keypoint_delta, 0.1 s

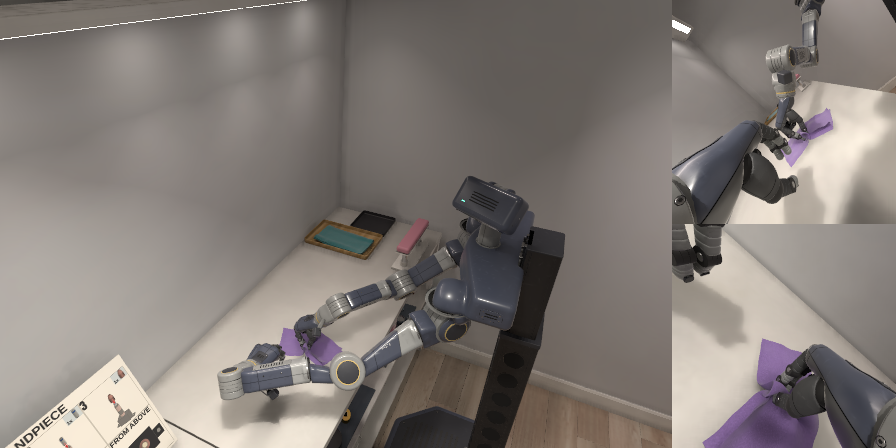R -79 1163 1139, -1 100 -1, -91 0 41, 0, tips 14 34 125, 24 48 125, 6 49 126, -10 40 62, -21 40 55. L -161 1087 977, 12 88 46, -42 46 -78, 31, tips 15 -24 125, 24 -69 125, 6 -69 125, -10 -40 66, -22 -39 59. Base. Camera 1179, 1 51 86, 100 -2 0

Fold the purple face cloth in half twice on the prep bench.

R500501501500500500500500500t502516495i498494498m499494497r500500497l500500498 L499500500503499504499503497t500500500i500500500m500500500r500500499l500500499 B500500500
